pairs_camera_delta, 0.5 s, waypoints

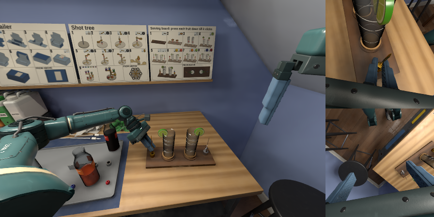R 225 25 176, 0 88 48, -90 -21 38, 110. L -53 187 578, 60 79 14, -39 44 -81, 10. Base. Head 26 29. Camera 512, 0 -88 -48

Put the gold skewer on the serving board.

R: position x=+0 y=+0 z=+0 | L: position x=-1 y=+3 z=+1 grip=-10
